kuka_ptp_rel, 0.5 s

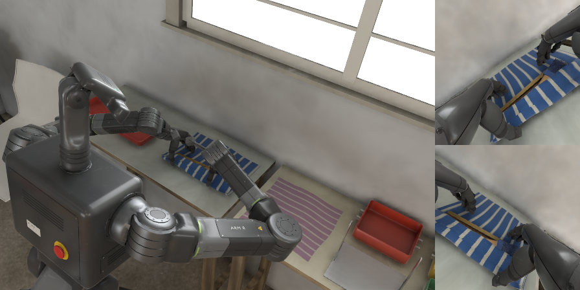R joints 77 41 -72 116 44 -76 70, 518 -91 811, 0 16 -99, 100 10 1, 93, tips 15 -7 124, 21 101 125, 4 101 125, -12 101 122, -27 98 106. L joints 66 32 -60 115 37 -85 64, 515 61 808, 0 -15 -99, -99 11 -2, 82, tips 15 1 124, 21 -95 126, 4 -96 125, -13 -96 122, -28 -96 106. Torso joints 180. Base. Camera -319 -608 1757, 65 41 -64, 58 -81 7

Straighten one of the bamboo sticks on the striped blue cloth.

R: PTP_REL {A1 -0.13, A2 0.19, A3 0.01, A4 -0.10, A5 -0.02, A6 0.26, A7 -0.18}
R: GRIP(93.8)
L: PTP_REL {A1 -0.10, A2 0.03, A3 -0.03, A4 0.02, A5 -0.09, A6 0.06, A7 0.02}
L: GRIP(81.6)
